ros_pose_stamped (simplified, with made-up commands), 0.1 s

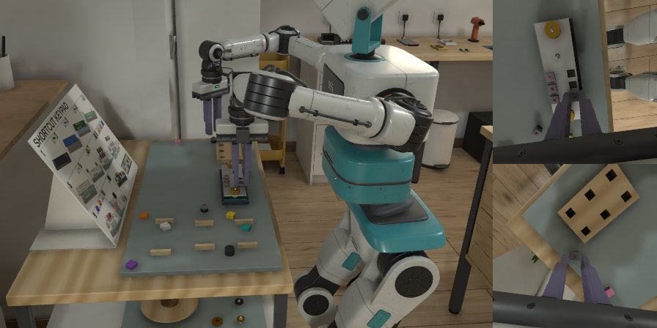R 434 -369 58, 0 0 -100, 76 64 0, 24. L 369 7 59, 0 0 -100, -100 0 0, 15. Base. Camera 460 1183 653, -8 -90 -42, -100 8 1
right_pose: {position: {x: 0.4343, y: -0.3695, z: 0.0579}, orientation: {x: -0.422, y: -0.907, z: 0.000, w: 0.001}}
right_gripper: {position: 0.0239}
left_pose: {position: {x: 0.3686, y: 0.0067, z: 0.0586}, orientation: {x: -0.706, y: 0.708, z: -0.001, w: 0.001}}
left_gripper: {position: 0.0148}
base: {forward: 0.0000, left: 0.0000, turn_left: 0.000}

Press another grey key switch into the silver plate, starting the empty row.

right_pose: {position: {x: 0.4352, y: -0.3694, z: 0.0575}, orientation: {x: -0.422, y: -0.907, z: 0.000, w: 0.001}}
left_pose: {position: {x: 0.3687, y: 0.0067, z: 0.0457}, orientation: {x: -0.705, y: 0.709, z: 0.000, w: 0.000}}
left_gripper: {position: 0.0087}
